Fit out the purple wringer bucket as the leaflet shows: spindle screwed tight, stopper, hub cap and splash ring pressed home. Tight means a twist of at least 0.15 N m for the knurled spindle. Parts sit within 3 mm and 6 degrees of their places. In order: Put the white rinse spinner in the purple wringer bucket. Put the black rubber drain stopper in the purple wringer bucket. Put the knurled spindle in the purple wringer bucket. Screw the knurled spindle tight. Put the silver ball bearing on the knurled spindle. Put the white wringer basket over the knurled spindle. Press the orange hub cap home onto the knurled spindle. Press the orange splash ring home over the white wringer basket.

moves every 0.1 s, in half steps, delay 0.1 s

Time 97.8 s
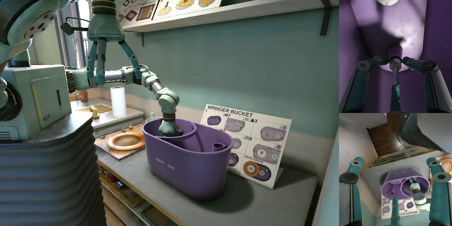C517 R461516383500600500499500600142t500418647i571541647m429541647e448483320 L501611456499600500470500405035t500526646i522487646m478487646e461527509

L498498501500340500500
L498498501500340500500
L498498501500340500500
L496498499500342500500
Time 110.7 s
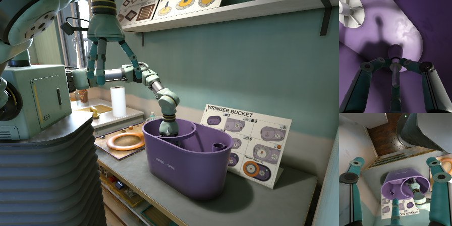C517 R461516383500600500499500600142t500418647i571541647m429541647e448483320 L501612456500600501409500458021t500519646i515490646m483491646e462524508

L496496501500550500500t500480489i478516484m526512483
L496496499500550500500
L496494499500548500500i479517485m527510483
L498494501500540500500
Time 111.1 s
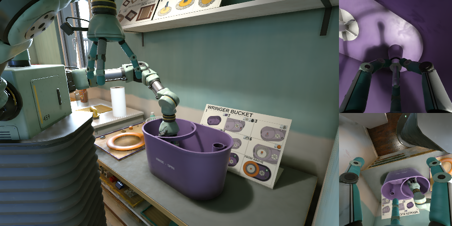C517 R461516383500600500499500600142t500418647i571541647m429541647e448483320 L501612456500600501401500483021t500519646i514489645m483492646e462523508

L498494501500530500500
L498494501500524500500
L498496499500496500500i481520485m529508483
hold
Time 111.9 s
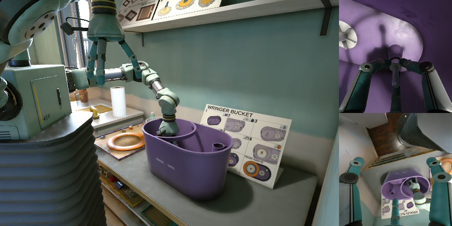C517 R461516383500600500499500600142t500418647i571541647m429541647e448483320 L501612456500600501400500496021t500518646i514489646m483493646e462523507

Lt500497498i497504498m505501498
Lt500501500i501500500m499500500
Lt500502500i502499500m498499500
Lt500503500i503499500m498498500
Lt500505500i506497500m496496500
Lt500508500i509497500m493493500
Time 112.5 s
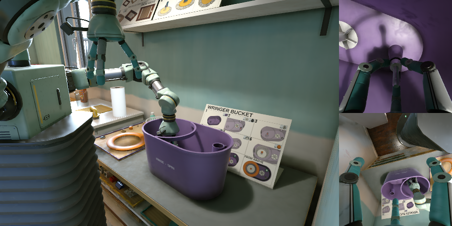C517 R461516383500600500499500600142t500418647i571541647m429541647e448483320 L501611456500600501400500496028t500522646i516487646m479491646e462522507

L496498501m495494500
hold
Li503500501
L498492501t500501501
L498476501
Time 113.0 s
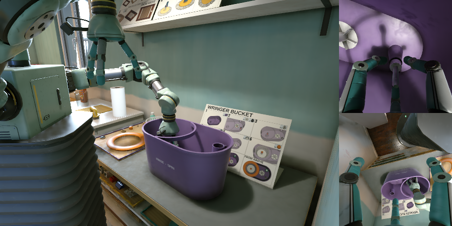C517 R461516383500600500499500600142t500418647i571541647m429541647e448483320 L501611456500600501400500496043t500529646i525485646m474485646e462522507

L498456499
L496430499
L496410501
L496396499
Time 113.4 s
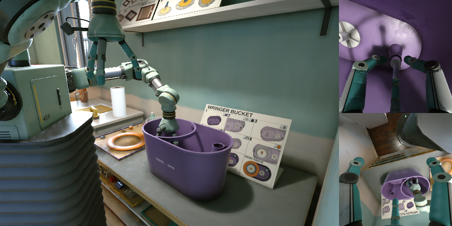C517 R461516383500600500499500600142t500418647i571541647m429541647e448483320 L501607456500600501400500496044t500530647i526485647m474485646e462519508

L496386499
L498376499
L498374501
L498380501
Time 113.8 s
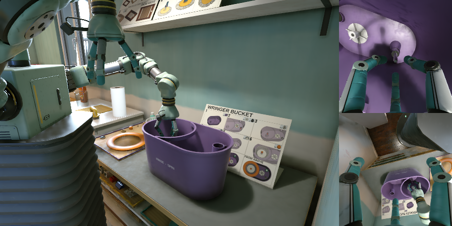C517 R461516383500600500499500600142t500418647i571541647m429541647e448483320 L501591456500600501400500496044t500530647i526485647m474485646e459509509

L498394501
L498414501
L498436501
L498460501
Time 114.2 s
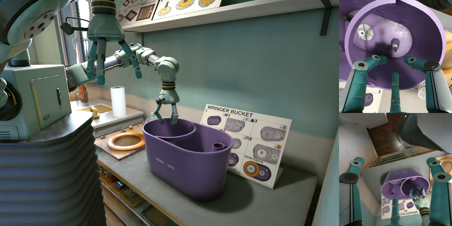C517 R461516383500600500499500600142t500418647i571541647m429541647e448483320 L501574456500600501400500496044t500530647i526485647m474485646e456500509

hold
hold
hold
hold
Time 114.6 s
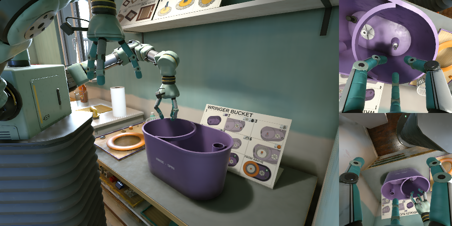C517 R461516383500600500499500600142t500418647i571541647m429541647e448483320 L501569456500600501400500496044t500530647i526485647m474485646e455497508

B501499502
L496498499 B507492510
B517480523
B528468536
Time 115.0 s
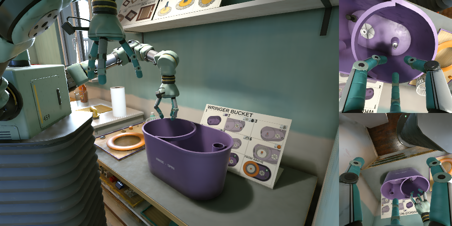C517 R462515384500600500497500600142t500418647i571541647m429541647e450483320 L501569458500600500400500495044t500530647i526485647m474485646e455497508

B535461545
B539457550
B538458549
B533463544
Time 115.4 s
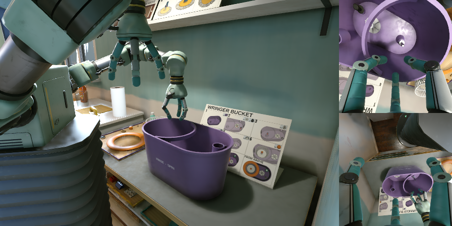C517 R483516378499600500485500599142t500418647i571541647m429541647e474484315 L511569457499600501402499482044t500530647i526485647m474485646e458497502

B524473533
B514484519
hold
hold
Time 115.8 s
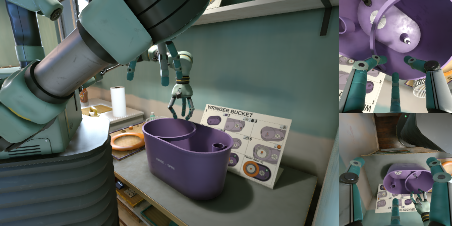C517 R494516379499600500476500597142t500418647i571541647m429541647e495483315 L516569459499600501403499474044t500530647i526485647m474485646e458497500

hold
L501498498
hold
hold
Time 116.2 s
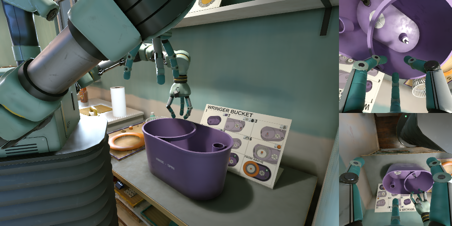C517 R492516379500600500476500597142t500418647i571541647m429541647e494483315 L514569460500600500403500474044t500530647i526485647m474485646e458497500

hold
hold
hold
hold
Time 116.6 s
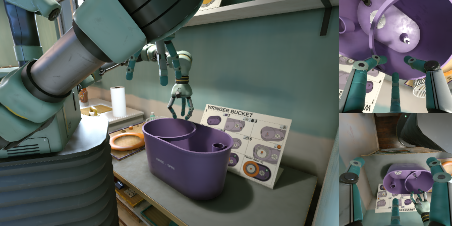C517 R493516379500600500477500597142t500418647i571541647m429541647e495483314 L515569459499600501403500474044t500530647i526485647m474485646e459497500

hold
hold
L496498501500492500500
L490498503500482500500
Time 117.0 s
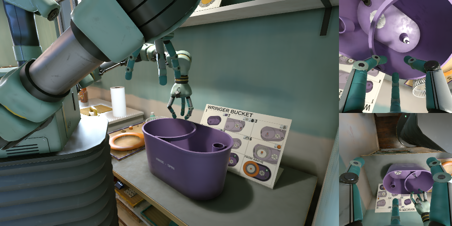C517 R493516379500600500477500597142t500418647i571541647m429541647e495483314 L515569459500600501403500474044t500530647i526485647m474485646e459497500

L478496510500470500500
L466494518500460500500
L452494530500454500500
L438494540500450500500
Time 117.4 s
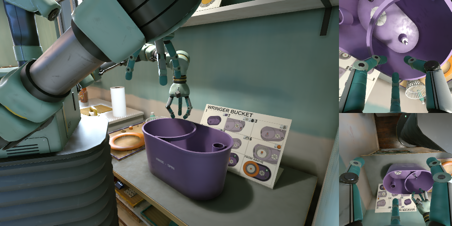C517 R493516379500600500477500597142t500418647i571541647m429541647e495483314 L512569461499600500409500459044t500530647i526485647m474485646e457497502

L422496549500448500500
L405498555500446500500
L393498563500446500500
L382500570500446500500
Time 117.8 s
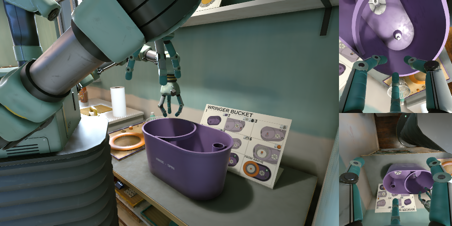C517 R493516379500600500477500597142t500418647i571541647m429541647e495483314 L501569468500600500423500436044t500530647i526485647m474485646e448497510

L376502576500448500500
L373506581500448500500
L373512581500450500500
L375516580501452502500
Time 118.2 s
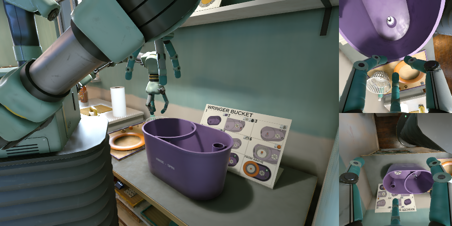C517 R492516379500600500477500597142t500418647i571541647m429541647e495483314 L483569481500600500444500417044t500530647i526485647m474485646e430500522

L374518579501452502500
L374520577501454502500
L371522573501454502500
L368524572501456502500
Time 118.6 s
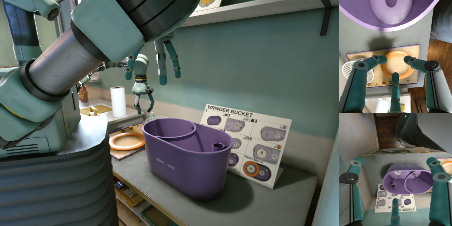C517 R493516379500600500477500597142t500418647i571541647m429541647e495483315 L464572493500600500466500406044t500530647i526485647m474485646e408508532

R497498497 L370526571500456500500
L371530573500456500500
L373532573501456502500e356632482
L373536575501454502500e359624464
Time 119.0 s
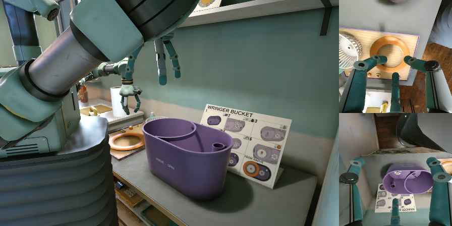C517 R492516379500600500477500597142t500418647i571541647m429541647e495484314 L444577505501600499489499401044t500530647i526485647m474485646e383525535

L374538577501454502500
L374542579502452501500e363574441
L377548580503452503500e366544436
L377554582503452503500
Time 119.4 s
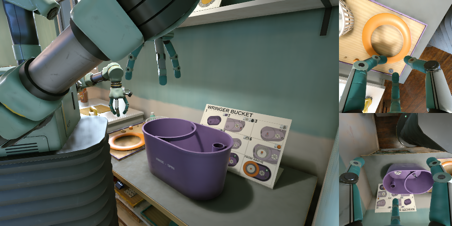C517 R492516379500600500477500597142t500418647i571541647m429541647e495483314 L426583517501600498513498401044t500530647i526485647m474485646e361543528

L381562581503452503500
L385570580502450501500e399516428
L391580570502448501500e414524430
L399586561502446501500e430532434
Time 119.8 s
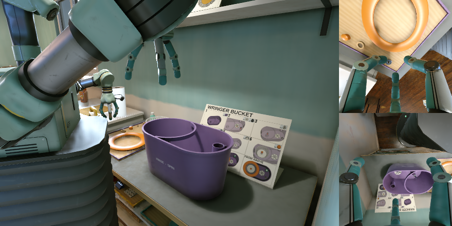C517 R492516379500600500476500597142t500418647i571541647m429541647e495484314 L409593529500600499538499408044t500530647i526485647m474485646e343548517

L412592549502448501500e447536442
L426594541502448501500e462532452
L444590530502452499500e474526466
L460582520502456499500e485520475
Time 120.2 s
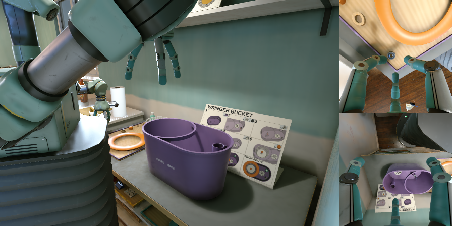C517 R492516379500600500477500597142t500418647i571541647m429541647e495484314 L395608538500600499562500422044t500530647i526485647m474485646e333553508

L474568511500466500500e492516486
L485552504500476500500e498510492
L492532500
hold
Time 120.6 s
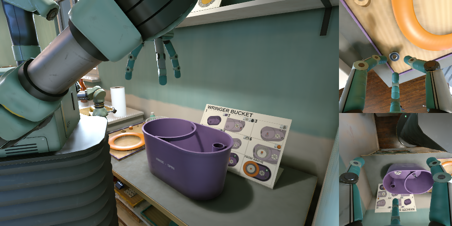C517 R492516379500600500477500597142t500418647i571541647m429541647e495483314 L391619540500600499575500434044t500530647i526485647m474485646e331556505

hold
hold
hold
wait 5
L498510499502502499500e501494504
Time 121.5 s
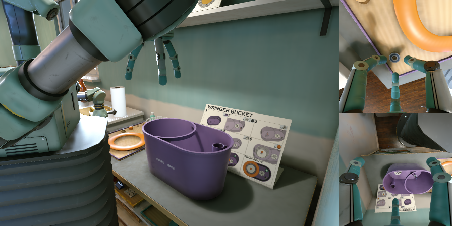C517 R492516379500600500477500597142t500418647i571541647m429541647e495484314 L391620540500600499576500435044t500530647i526485647m474485646e331556505

L498526499502506499500e502492506
L495542497500510500500
L493548498500512500500
L493546498
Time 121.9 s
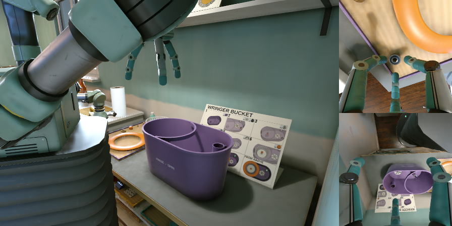C517 R492516379500600500477500597142t500418647i571541647m429541647e495484314 L391624540500600500574500433044t500530647i526485647m474485646e331555505

L496538499
L496524499
L498512499
hold
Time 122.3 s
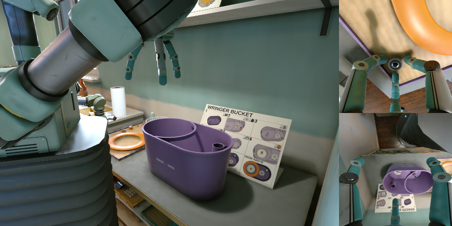C517 R492516379500600500477500597142t500418647i571541647m429541647e495484314 L390630540500600500572500431044t500530647i526485647m474485646e331557505

hold
hold
Lt500494500i496503500m504502500
hold
L498500499t500494500i495503500m504502500
